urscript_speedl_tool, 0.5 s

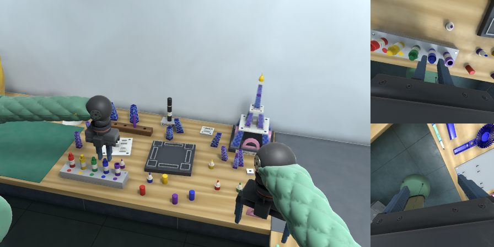R 209 718 624, 0 100 0, 88 0 -48, 110. L -270 863 1064, 0 100 0, 97 0 -23, 25. Base. Camera 1767, 2 55 83, 100 -3 0

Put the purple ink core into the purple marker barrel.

speedl(in_tool([0.000, 0.000, 0.000, 0.00, 0.00, 0.00]), a=5) # right
rq_move(0) # right
speedl(in_tool([0.118, 0.000, -0.123, 0.00, 0.00, 0.00]), a=5) # left
rq_move(195) # left
set_base([0.000, 0.000, 0.000])
